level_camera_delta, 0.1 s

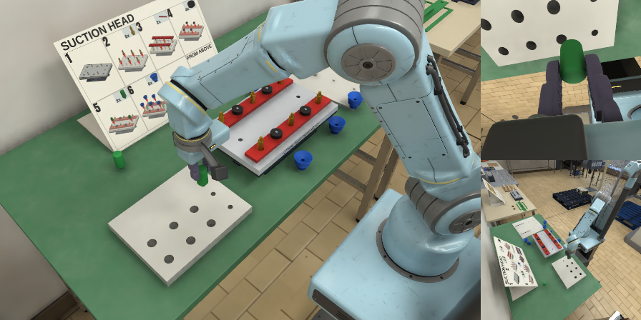R -87 617 539, 0 100 -1, 69 1 73, 22. Base. Camera 769, 0 73 68, 100 0 0

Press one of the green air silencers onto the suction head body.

R524500548500500500478 B500500500
